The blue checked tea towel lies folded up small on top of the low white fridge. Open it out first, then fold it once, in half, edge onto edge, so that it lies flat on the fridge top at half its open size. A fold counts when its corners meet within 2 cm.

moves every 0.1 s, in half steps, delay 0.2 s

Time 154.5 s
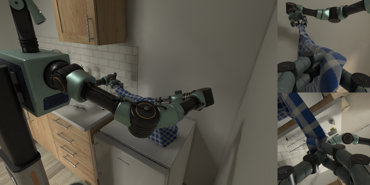C526 R523597420424540551435457437000t500495645i512504648m488504647e498575349 L462605488538496408408495462000t500503646i512495648m488494647e382602487

hold
hold
hold
hold
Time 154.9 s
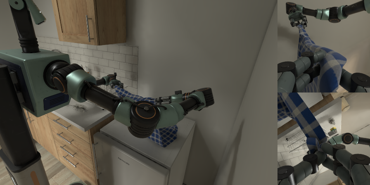C526 R523597420424540551435457437000t500495645i512504648m488504647e498575349 L462605488538496408408495462000t500503646i512495648m488494647e382602487

hold
hold
hold
hold
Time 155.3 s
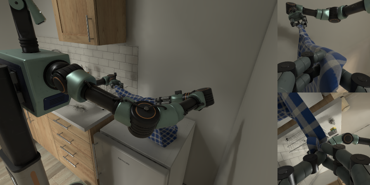C526 R523597420424540551435457437000t500495645i512504648m488504647e498575349 L462605488538496408408495462000t500503646i512495648m488494647e382602487

hold
hold
hold
hold
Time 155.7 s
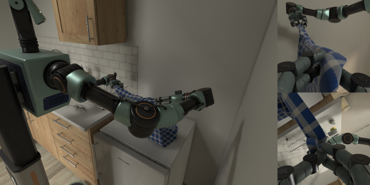C526 R523597420424540551435457437000t500495645i512504648m488504647e498575349 L462605488538496408408495462000t500503646i512495648m488494647e382602487

hold
hold
hold
hold
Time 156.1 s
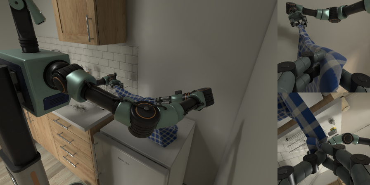C526 R523597420424540551435457437000t500495645i512504648m488504647e498575349 L462605488538496408408495462000t500503646i512495648m488494647e382602487

hold
hold
hold
hold
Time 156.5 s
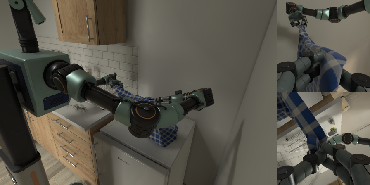C526 R523597420424540551435457437000t500495645i512504648m488504647e498575349 L462605488538496408408495462000t500503646i512495648m488494647e382602487

hold
hold
hold
hold
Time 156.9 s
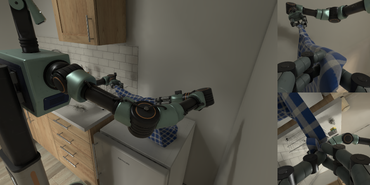C526 R523597420424540551435457437000t500495645i512504648m488504647e498575349 L462605488538496408408495462000t500503646i512495648m488494647e382602487

hold
hold
hold
hold
